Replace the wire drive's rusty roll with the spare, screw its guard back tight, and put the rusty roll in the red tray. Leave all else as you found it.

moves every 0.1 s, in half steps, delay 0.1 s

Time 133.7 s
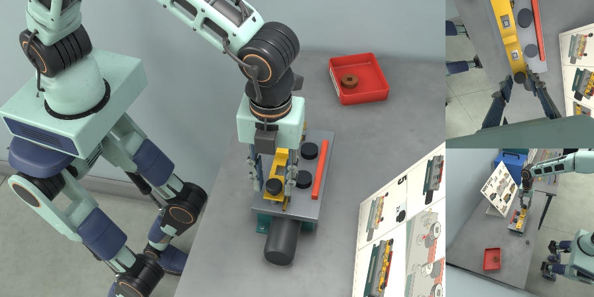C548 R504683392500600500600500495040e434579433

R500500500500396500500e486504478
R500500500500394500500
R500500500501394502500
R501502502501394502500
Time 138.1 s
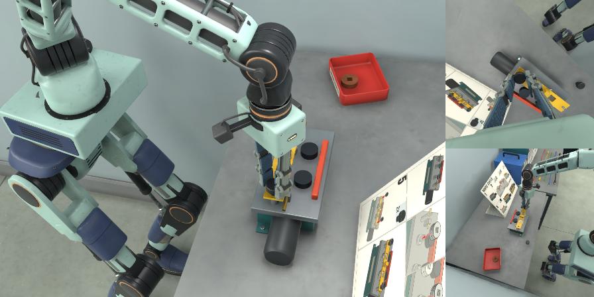C548 R504684392500600500455500589029e427582422

R498500501500606500500
R498500501500604500500
R498498501500604500500e509496516
R498498501500606500500
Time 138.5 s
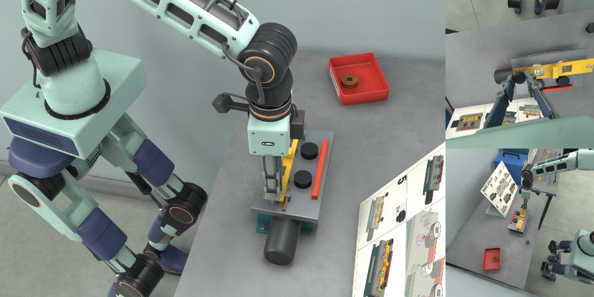C548 R504684392500600500534500594029e430581427

R498498501500606500500
R498498501500606500500
R498498501500604500500
R498498501500604500500
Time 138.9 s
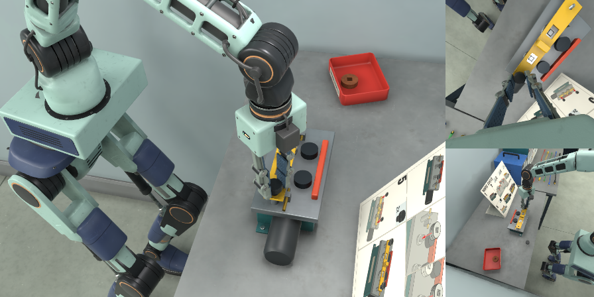C548 R504684392500600500591500541029e433580431

R498498501500608500500
R498498501500606500500
R498498501500604500500
R498498501500606500500e507498512
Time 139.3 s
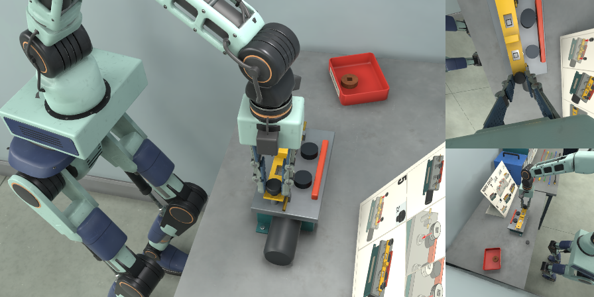C548 R504684392500600500593500462029e436579435

R498498501500608500500
R498498501499604498500
R498498501499606498500
R498498501500606500500
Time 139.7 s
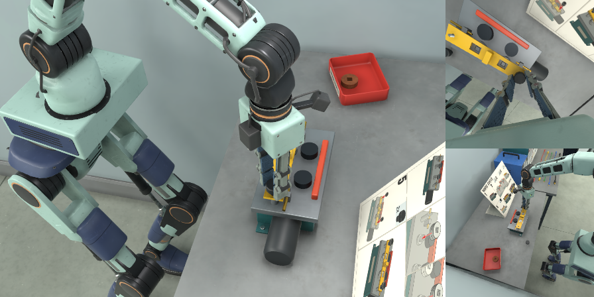C548 R504684392500600500536500407029e438579438

R498498501500606500500
R498498501500606500500
R500498500500598500500
R500498500500562500500
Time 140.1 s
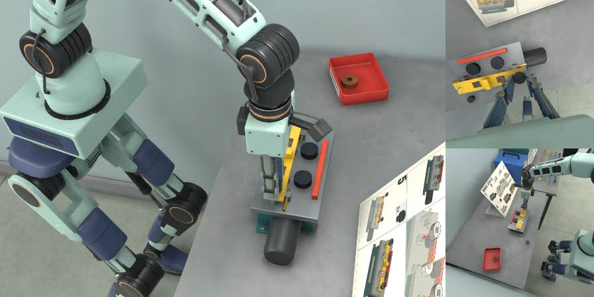C548 R504684392500600501461501408029e441579442

R500496500498524501500
R499496498
R499496498500504500500
hold
R499496498500504500518
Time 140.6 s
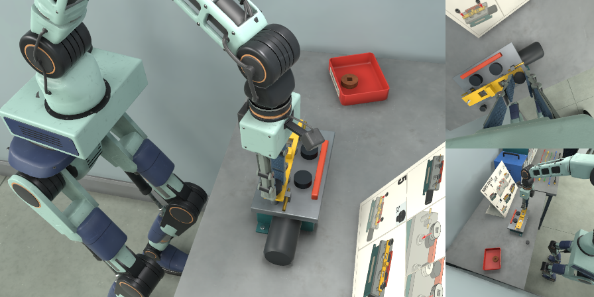C548 R504684392500600500452500412028e441579443

hold
hold
hold
hold
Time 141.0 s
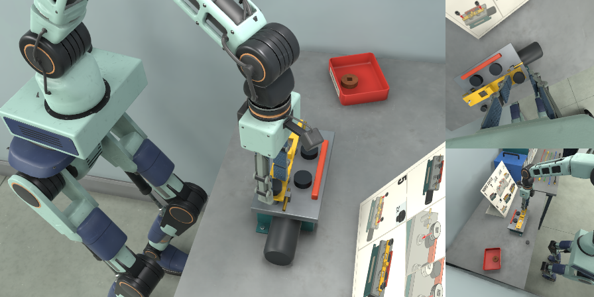C548 R504684392500600500451500413046e441579443

hold
R501484502
R499464503500496500504
R499454512500476500500
R499456522500452500500
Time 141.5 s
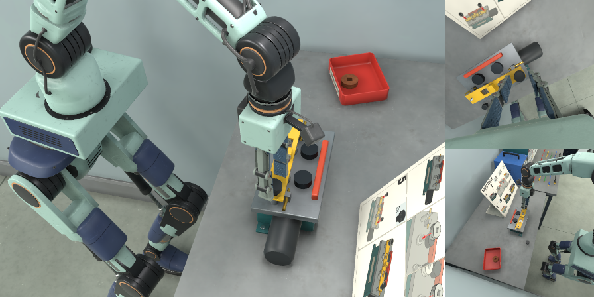C548 R504678392500600500454500411048e439578444

R497472538500426500500
R495490553500406500500e468484507
R496504556500400500500
R495512554500398500500
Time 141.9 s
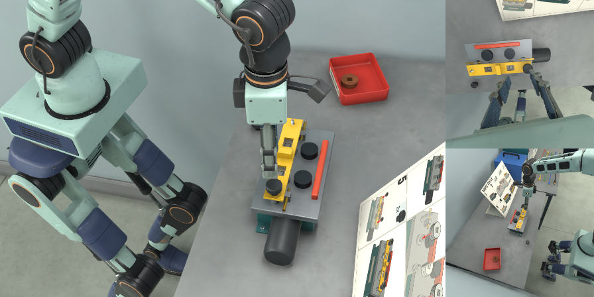C548 R503674402501600500513500401050e432574446

R496514556501400502500
R495514559501398502500
R494514557500398500500
R495514554500400500500
